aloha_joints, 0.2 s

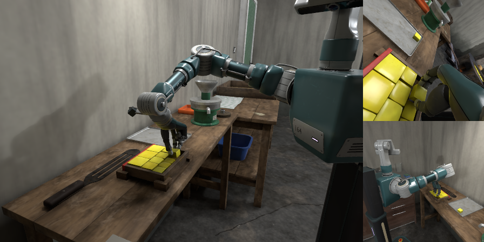R joints 109 34 -123 96 -72 106 -8, 462 -196 74, -14 6 -99, -50 -87 2, 32, tips 15 22 125, 24 68 126, 6 69 125, -10 41 61, -21 40 55. Torso joints 603. Base. Camera 479 551 418, -6 -95 -30, -100 6 0
[1.899, 0.586, -2.143, 1.677, -1.254, 1.851, -0.141, 0.33, 0.015, 0.022, 0.125, 0.024, 0.068, 0.126, 0.006, 0.069, 0.125, -0.010, 0.041, 0.061, -0.021, 0.040, 0.055, 0.603, 0.000, 0.000, 0.000]

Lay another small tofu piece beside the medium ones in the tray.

[1.895, 0.586, -2.144, 1.675, -1.263, 1.845, -0.140, 0.18, 0.016, 0.027, 0.124, 0.023, 0.065, 0.125, 0.006, 0.068, 0.125, -0.010, 0.041, 0.061, -0.021, 0.040, 0.056, 0.603, 0.000, 0.000, 0.000]
